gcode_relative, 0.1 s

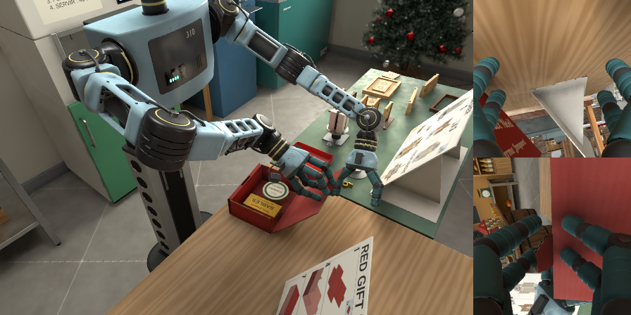R 554 -12 999, 86 1 -50, -50 0 -86, 17, tips 19 -17 131, 19 17 131, -19 16 130, -19 -19 131. L 612 102 899, 16 -64 -75, 98 0 21, 98, tips 18 58 131, 19 -57 131, -19 -57 131, -19 57 131. Base. Camera 718 -564 1578, -47 60 -65, 82 57 -6

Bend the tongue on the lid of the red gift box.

T1 G91 G1 X-5.7 Y-0.5 Z6.6 A0.0 B2.2 C0.4 S35.0
T1 M100 (thumb) 0.0 4.1 0.9
T1 M100 (index) 0.0 -3.2 -0.1
T1 M100 (middle) 0.0 -1.8 1.0
T1 M100 (ring) 0.0 2.3 -0.2
